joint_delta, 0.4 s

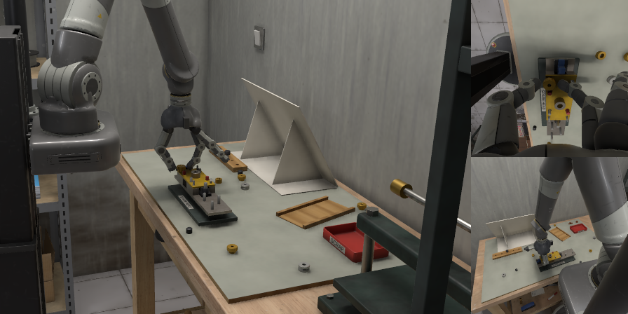R joints -48 22 -14 137 9 25 10, 357 207 105, 1 1 -100, 100 8 1, 32, tips 0 -29 176, 30 123 159, 0 26 178, -30 124 157. Torso joints 883. Base. Camera 54 -1498 707, 25 91 -32, 97 -25 3

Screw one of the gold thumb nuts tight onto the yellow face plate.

R565497566497434502314500t500500500i500503498m500500500r500500500 B500500500
